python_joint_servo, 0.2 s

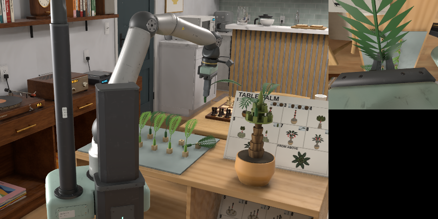R joints 51 22 -15 86 10 74 61, 297 -458 266, 5 5 -100, -78 63 0, 11. Torso joints 516. Base. Camera -1272 202 686, 92 -28 -28, -28 -96 2
arm.servo_j([0.887, 0.391, -0.269, 1.507, 0.172, 1.288, 1.061])
arm.gripper.move(0.011)
torso.move(0.516)
base.move(0.000, 0.000, 0.000)

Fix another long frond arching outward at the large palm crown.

arm.servo_j([0.887, 0.378, -0.330, 1.497, 0.185, 1.308, 1.248])
arm.gripper.move(0.000)
